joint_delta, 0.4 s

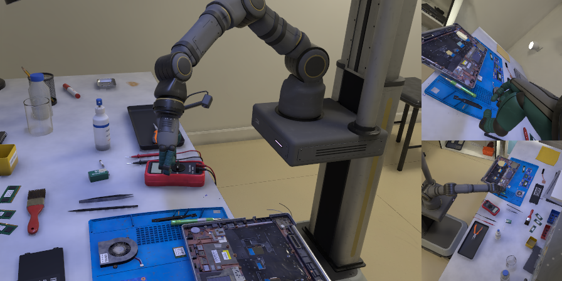R joints 2 48 42 78 -9 35 -39, 529 309 100, 0 0 -100, 40 92 0, 11, tips 14 23 91, 14 56 92, 5 37 63. Torso joints 455. Camera 685 1062 552, -28 -85 -44, -96 29 4

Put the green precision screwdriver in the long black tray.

R396673518287465593376499t500500500i500500500m500500500
